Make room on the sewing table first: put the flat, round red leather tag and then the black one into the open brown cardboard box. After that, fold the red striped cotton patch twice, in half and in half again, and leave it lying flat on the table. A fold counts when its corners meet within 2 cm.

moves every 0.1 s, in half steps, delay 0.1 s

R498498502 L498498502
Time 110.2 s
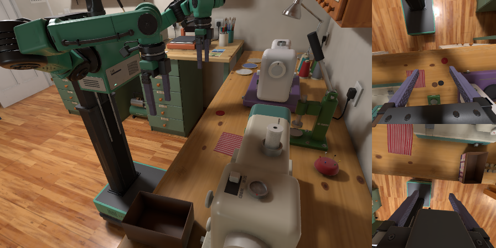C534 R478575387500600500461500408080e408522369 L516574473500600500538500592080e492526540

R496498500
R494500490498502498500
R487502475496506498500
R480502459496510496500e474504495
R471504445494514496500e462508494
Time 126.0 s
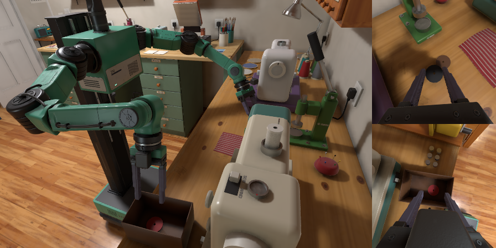C534 R470615335492594466402500522056e403559363 L572633453535582454420501440044e500558525

L421490436500506502500
L421496434500508500500
L419500434500508500500
L419500436500506502500
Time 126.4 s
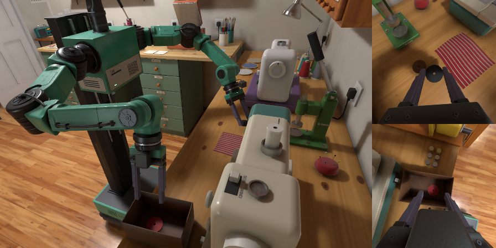C534 R470615335492594467402500522056e403559363 L555632438533582452417501444044e501550522

L421498436500506502500e502484462
L421498436500506500500e500494462
L421498436500506500500
L421498436500506502500
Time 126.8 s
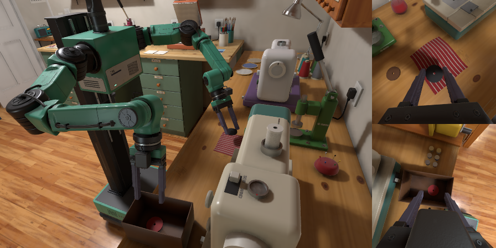C534 R470615335492594466402500522056e403560363 L538632424530582451415501448044e501547513

L421498436500508502500
L421500436500508500500e491502444
L421498436500506500500e487502445
L421498436500506500500e483502437
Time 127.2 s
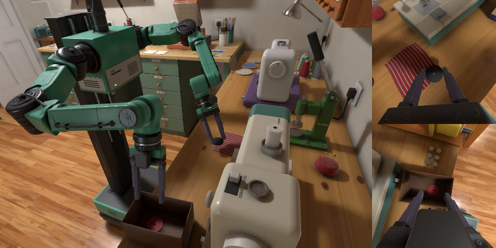C534 R470615335492594466402500522056e403559363 L521633409527582450412500452044e499545500

L423498436500506500500
L423498436500506500500
L421498438498506500500
L425502440498506500500
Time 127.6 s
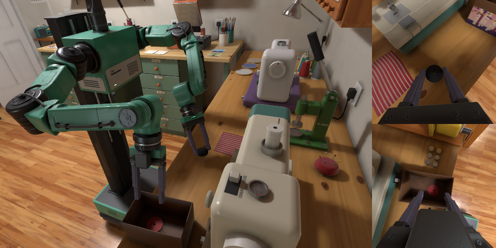C534 R470615335492594467402500522056e403559363 L505633394525582449410500457044e494546487

L444520451
L466536466500504500500
L485538483
L496530494498500498514
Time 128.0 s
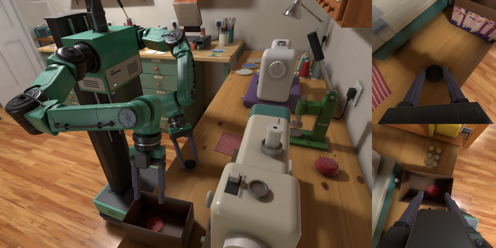C534 R470615335492594467402500522056e403559363 L496639386523582449409500459044e488552478

L500516500
hold
hold
hold
hold
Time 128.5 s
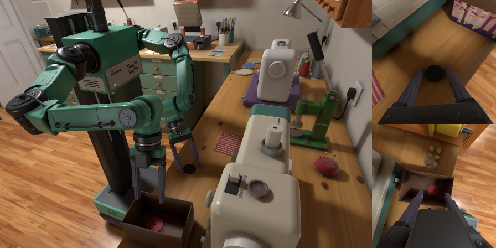C534 R470615335492594467402500522056e403559363 L496642385524582448409501459058e488554478

hold
hold
L500498504
L500498506
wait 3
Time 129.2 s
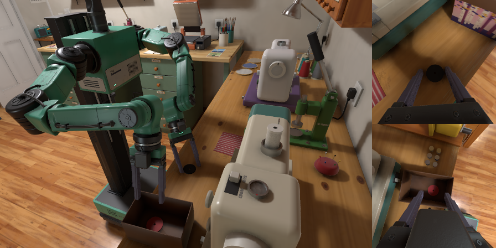C534 R470615335492594467402500522056e403559363 L497642386524582448409501459058e488554478

R514498533506500498503 L501458518
R529498565512500497506 L510422536502500502500
R536496578514500497500 L537434556506502504500
R536498578514500497503 L563466567512502505500
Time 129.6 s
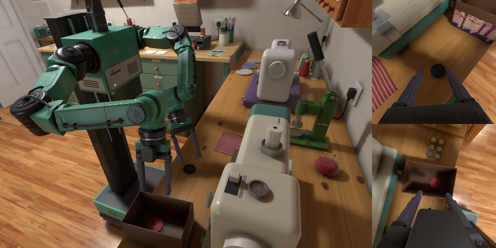C534 R475615346494596473402500522062e407561364 L500631392523583449409501459058e493545485

R536504576514500497500 L577486570514502507500
R535508572514500495500 L580492572514502507500
R534514572514500495500 L578494572514502505500
R534518572514500497500 L578492572514502505497
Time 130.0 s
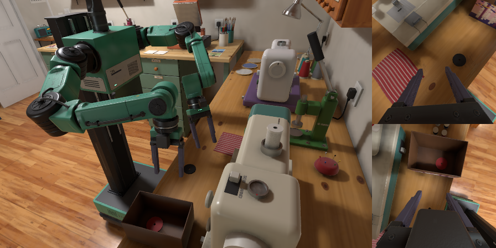C534 R483617362496598483402500522064e413564365 L517629407518589458408500460058e499547499

R531526571514500497500 L580492572514502507497
R531534569512500495503 L582492572514502507500
R531540565512500495500 L580492572514502505500
R529542561512500497500 L573492567514502503500
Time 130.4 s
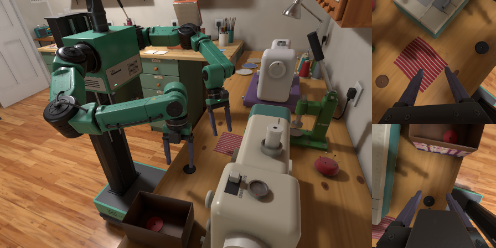C534 R490625376498600492402500522067e420569369 L535627423513594468408500462055e500550506

R527544561512500497500 L544494542508500502500
R527540557510500496500e525532525 L513496515
R516524535506500496500
R503508512504500498500
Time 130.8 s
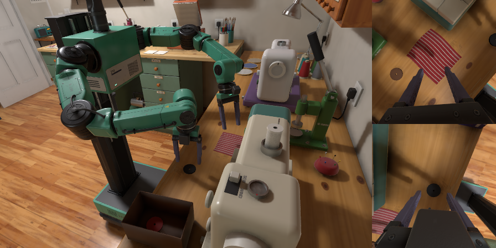C534 R496633387500600499403500522067e425574373 L541627428512595471408500462055e501551507

hold
hold
hold
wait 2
L498500500
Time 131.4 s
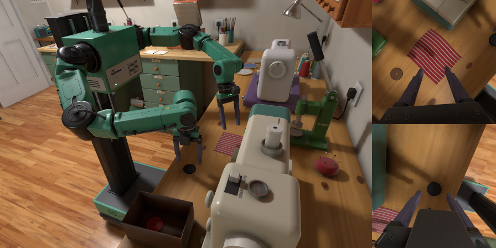C534 R496633387500600500403500522067e425574373 L541627428512595471408500462055e501551507

hold
L498498500
hold
hold
R498524500
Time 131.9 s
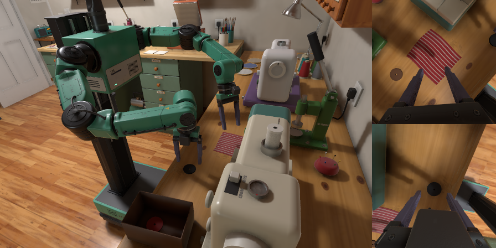C534 R496633387500600500403500522067e424574373 L541627428512595471408500462055e501551507

R496550500
R496548500
R498530500
R498514502
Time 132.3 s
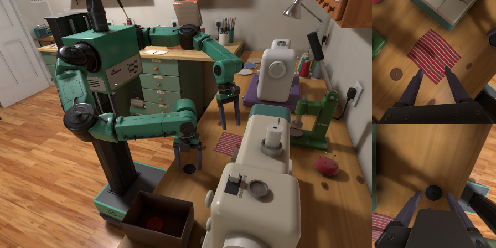C534 R495642387500600500403500522067e424577374 L541627428512595471408500462055e501551507

hold
R498500502500500500460
R498500502500500500460
R498500502500500500460
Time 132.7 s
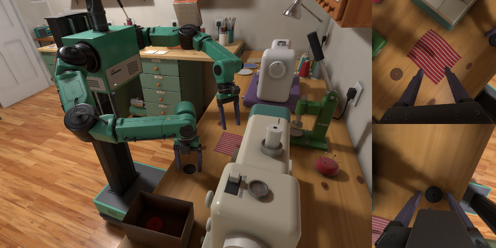C534 R495643387500600500403500522067e424577374 L541627428512595471408500462055e501551507

R498502502500500500460
R498500500500500500490
R498500500500500500490
R498500500500500500490
hold
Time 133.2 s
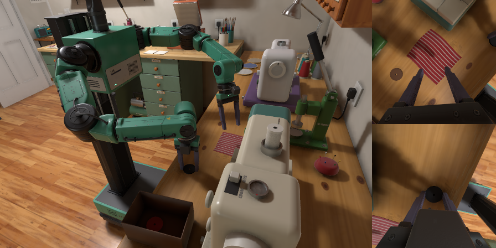C534 R495643387500600500403500522045e424577374 L541627428512595471408500462055e501551507

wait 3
R496460490
R493420476
R488408459500502500500
R483414443
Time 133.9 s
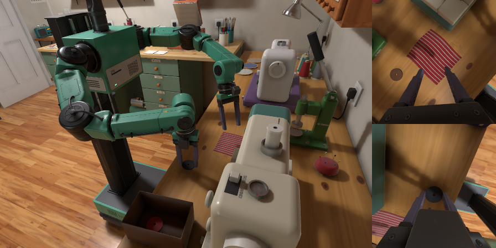C534 R494630382501600500403501523045e422572371 L541627428512595471408500462055e501551507

R481420435
R481424431
R478432427500502502500
R476440421
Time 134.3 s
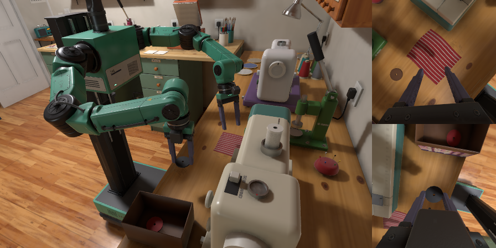C534 R490614366500600501403500524045e418565367 L541627428512595471408500462055e501551507

R474460415498502500500
R474482407498502500500
R473506405
R474524407
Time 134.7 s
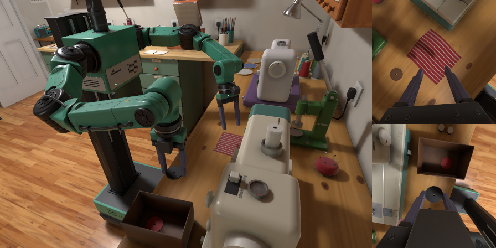C534 R485610346500600501403499525045e416561365 L541627428512595471408500462055e501551507

R476536409498502500500
R476536417
R486522449
hold
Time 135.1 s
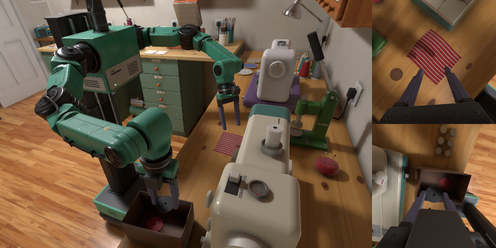C534 R480616329500600502403499526045e418560366 L541627428512595471408500462055e501551507

R498500502
hold
R498504504
R500538502
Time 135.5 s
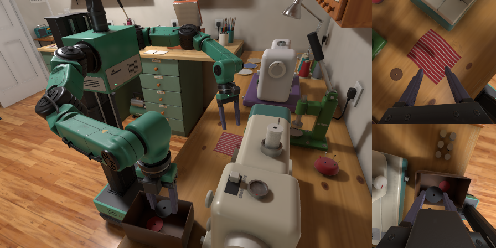C534 R480617329500600500403500526045e418560366 L541627428512595471408500462055e501551507

R500576502
R500592504
R500588502498500498500
R498566502
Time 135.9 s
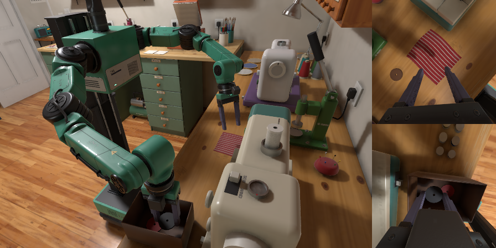C534 R481635329499600501403499526045e420566368 L541627428512595471408500462055e501551507

R498538504498500498511
R498514504
R498502502500500500500
R498498502
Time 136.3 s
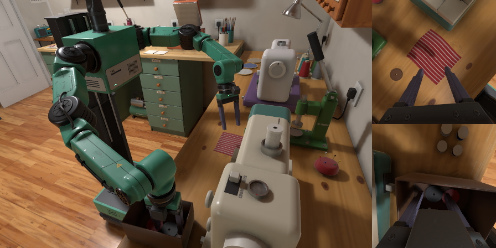C534 R481641329500600500403500526056e421568369 L541627428512595471408500462055e501551507

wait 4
R498498504
hold
R496498504
hold
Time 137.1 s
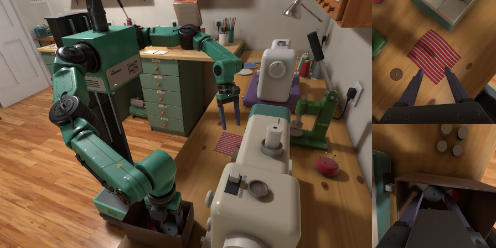C534 R480641329500600500403500526056e421568369 L541627428512595471408500462055e501551507

hold
R498460502 L500526498
R498422502 L504552494
R498406502 L504560494
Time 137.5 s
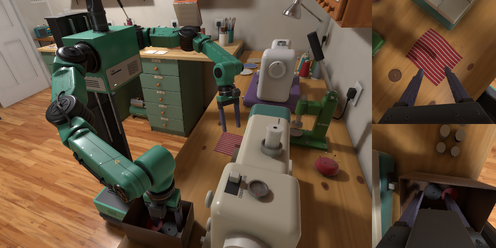C534 R480633329500600500403500526056e419566367 L541632427512595471408500462055e500554505

R498406504 L502554494500500500500
R500406504 L500542498
R500412504 L498526502
R498444502 L498512502
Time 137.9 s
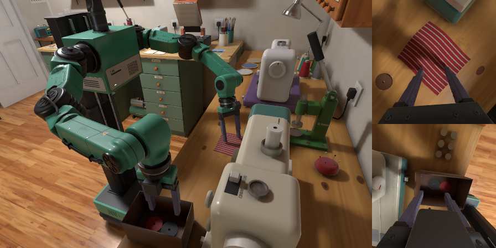C534 R480614329500600500403500526056e417559365 L542642426512595472408500462055e498560501

hold
hold
hold
L498502504
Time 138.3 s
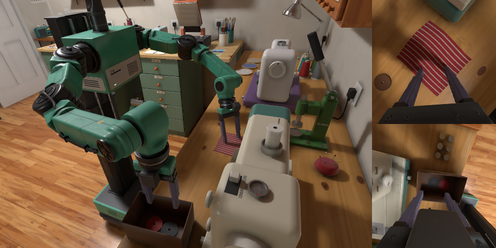C534 R480611329500600500403500526056e418558365 L542642426512595471408500462055e498561500

hold
L498502508
L497502516
L493502530
R498496504 L492502546
